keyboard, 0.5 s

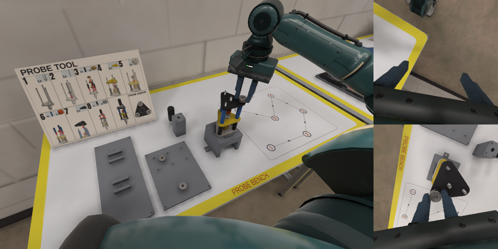R 171 314 427, 0 100 0, -85 0 53, 24. L -433 386 -13, 0 100 0, -74 1 -68, 110. Base. Head -26 46. Camera 1353, 0 72 70, 100 0 0

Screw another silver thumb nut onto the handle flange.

R> r4 z15
